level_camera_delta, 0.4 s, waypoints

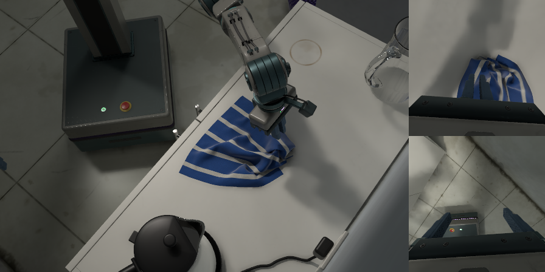R -701 1089 430, 0 100 0, -99 0 -10, 110. L 84 968 451, 16 98 -13, -63 0 -78, 10. Camera 1839, -8 91 42, 100 9 0

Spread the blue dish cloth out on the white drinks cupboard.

R500500500500500500500 L505545492502500503550
